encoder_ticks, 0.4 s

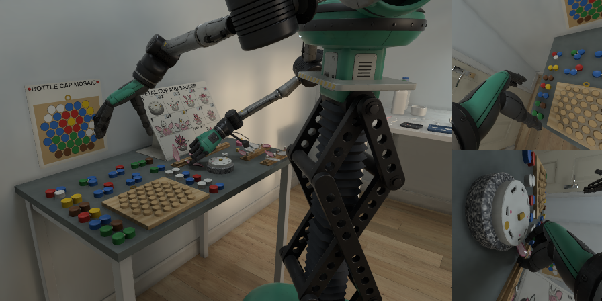R joints -20 29 -1 78 -75 24 33, 376 -360 22, 64 -28 -72, 42 91 2, 24, tips 15 20 124, 15 74 126, 6 43 74, -10 41 66, -22 39 60. L joints 70 22 -91 83 36 -66 74, 550 15 247, 0 0 -100, -100 0 0, 96, tips 15 12 123, 21 -106 124, 4 -106 125, -13 -107 122, -28 -104 102. Torso joints 434. Base. Camera 392 851 476, -11 -94 -32, -99 11 1
1821,2375,2042,2940,1193,2327,2427,24,15,20,124,15,74,126,6,43,74,-10,41,66,-22,39,60,2839,2297,1017,2993,2455,1301,2891,96,15,12,123,21,-106,124,4,-106,125,-13,-107,122,-28,-104,102,434,0,0,2048

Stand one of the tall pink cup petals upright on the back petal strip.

1844,2359,2045,2902,1203,2344,2393,24,15,19,124,15,74,126,6,43,74,-10,41,66,-21,39,60,2839,2297,1017,2994,2455,1301,2891,96,15,12,123,21,-106,124,4,-106,125,-13,-107,122,-28,-104,102,434,0,0,2048
